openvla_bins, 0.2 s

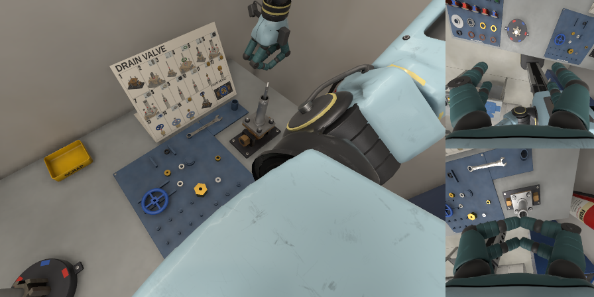R 112 -223 567, -1 53 85, 87 -42 27, 0, tips 19 -5 110, 19 7 110, -19 7 110, -19 -7 110. L -418 88 48, 0 53 85, 61 -67 42, 100, tips 19 58 131, 19 -58 131, -19 -58 131, -19 58 131. Base. Head -52 58. Camera 668, 0 -53 -85

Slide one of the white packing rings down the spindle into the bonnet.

131 132 136 128 128 128 1 128 128 128 128 128 128 128 128 128 128 128 128 128 128 128 128 128 128 227 128 128 128 128 128 128 128 128 128 128 128 128 128 128 128 128 128
